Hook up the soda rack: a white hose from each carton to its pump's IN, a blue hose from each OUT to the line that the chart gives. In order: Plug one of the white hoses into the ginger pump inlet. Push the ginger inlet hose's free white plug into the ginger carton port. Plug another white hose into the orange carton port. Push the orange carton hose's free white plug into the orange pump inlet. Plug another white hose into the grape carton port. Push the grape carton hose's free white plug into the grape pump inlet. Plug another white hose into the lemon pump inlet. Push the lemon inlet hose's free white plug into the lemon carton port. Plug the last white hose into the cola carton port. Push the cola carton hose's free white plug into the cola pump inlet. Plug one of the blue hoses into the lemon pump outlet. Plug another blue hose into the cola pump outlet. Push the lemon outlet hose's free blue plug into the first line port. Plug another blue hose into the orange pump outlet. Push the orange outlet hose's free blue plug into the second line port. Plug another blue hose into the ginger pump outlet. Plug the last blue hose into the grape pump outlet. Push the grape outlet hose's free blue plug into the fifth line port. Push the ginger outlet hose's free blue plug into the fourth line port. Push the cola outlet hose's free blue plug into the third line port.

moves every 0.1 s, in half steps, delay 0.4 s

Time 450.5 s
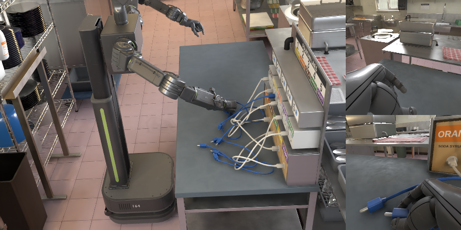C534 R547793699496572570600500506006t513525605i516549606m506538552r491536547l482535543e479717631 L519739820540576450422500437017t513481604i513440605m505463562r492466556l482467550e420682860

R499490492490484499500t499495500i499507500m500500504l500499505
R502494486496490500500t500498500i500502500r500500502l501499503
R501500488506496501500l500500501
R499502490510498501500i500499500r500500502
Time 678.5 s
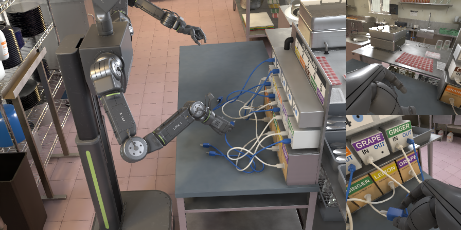C534 R538751599545563564564527428004t513527604i514550605m506538553r492536547l482535543e442733545 L517713731544571444422499438015t513480604i513441605m505464563r492466555l482467550e417653768

R560488482510542503500e556500552
R563490489510542503500e569476529
R566490493510542503500e589432485
R565490489510542503500t502527488i505472486e602396461
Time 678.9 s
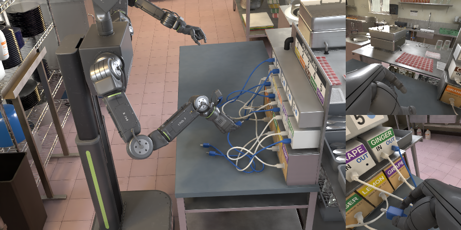C534 R546748594558562553542533416004t514527604i514550605m506538553r492536547l482535543e450735553 L517713731544571445422499438015t513480604i513441605m505464563r492466555l482467550e417653768

R566490479510542503500e599388463
R570492474510538503500e584412495
R574494476508534501500
R577496484506524501500
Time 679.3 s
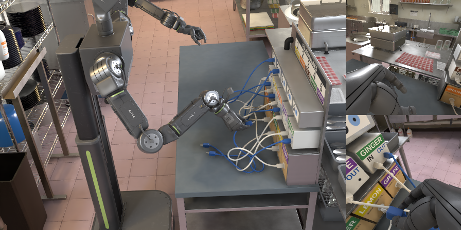C534 R557746593567560543522539411004t515527604i514550605m506538553r492536547l482535543e463728554 L517713731544571444422499438015t513480604i513441605m505464563r492466555l482467550e417653768

R575498490504516502500
R566500493t501527488
R552502496
R532500497
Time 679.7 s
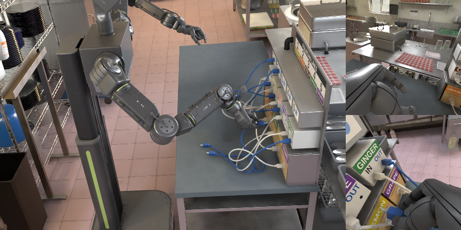C534 R567745589574559533505544410004t514527604i513550605m506537553r492536547l482535543e473718554 L517713730544571445422499438015t513480604i513441605m505464563r492466555l482467550e417653768

R516500498
hold
hold
Rt501527488i506472485
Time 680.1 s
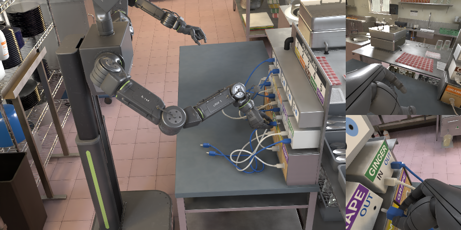C534 R579746588576559528498546411004t514527604i513550605m506537553r492536547l482535543e480714562 L518713731544571444422499438015t513480604i513441605m505464563r492466555l482467550e416653768

hold
hold
hold
hold
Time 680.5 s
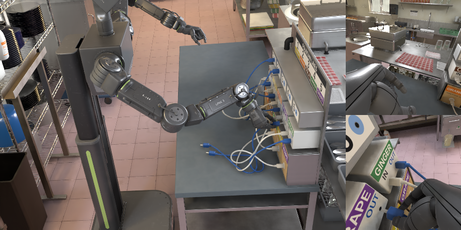C534 R581746588576559528498545411004t513527604i513550605m506537553r492536547l482535543e481714564 L517713731544571444422499438015t513480604i513441605m505464563r492466555l482467550e416652768

hold
hold
hold
hold
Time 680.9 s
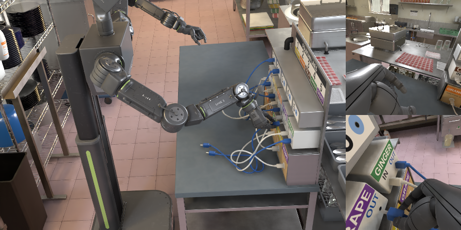C534 R581746588576559528498545411004t512527604i513550605m506537553r492536547l482535543e481714564 L517713731544571444422499438015t513480604i513441605m505464563r492466555l482467550e416652768

hold
hold
hold
hold
